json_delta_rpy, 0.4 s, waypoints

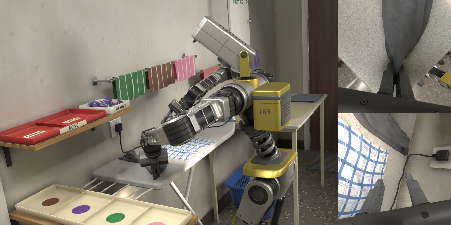R 473 -18 1008, 57 48 -67, 51 43 74, 40. L 334 297 896, 24 -34 -91, -81 -59 1, 7. Base. Camera -568 1483 1513, 55 -80 -24, -84 -54 -10

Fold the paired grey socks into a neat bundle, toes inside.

{"right": {"position": {"x": 0.1, "y": 0.0, "z": 0.0}}, "left": {"position": {"x": 4.0, "y": -6.8, "z": 29.9}, "rotation": {"roll": 2.9, "pitch": 1.6, "yaw": 1.8}}}
